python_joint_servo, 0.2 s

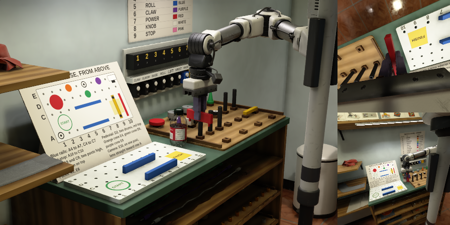R joints 15 97 -93 129 -86 84 -84, 483 282 127, -1 0 -100, -30 95 0, 11. Torso joints 645. Base. Camera -830 1109 568, 85 -46 -27, -48 -88 1
arm.servo_j([0.265, 1.698, -1.616, 2.252, -1.494, 1.457, -1.463])
arm.gripper.move(0.011)
torso.move(0.645)
base.move(0.000, 0.000, 0.000)

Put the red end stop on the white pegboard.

arm.servo_j([0.141, 1.656, -1.689, 2.160, -1.560, 1.428, -1.552])
arm.gripper.move(0.000)
